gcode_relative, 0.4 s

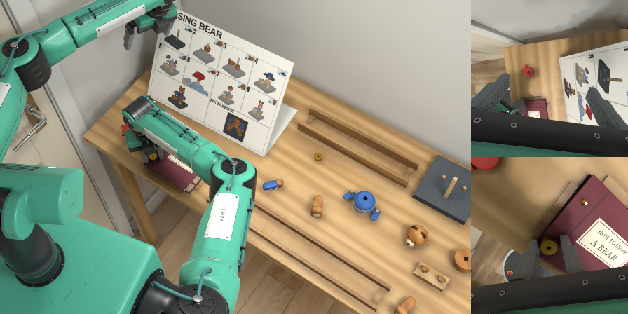R 581 159 30, 0 0 -100, 56 -83 0, 31. L 779 230 288, -6 33 -94, 85 -48 -23, 110. Base. Camera -145 -461 1522, 46 23 -86, 38 -92 -4

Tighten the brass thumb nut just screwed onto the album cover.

T1 G91 G1 X-0.6 Y0.2 Z0.2 A0.1 B-0.4 C-37.7 S15.2
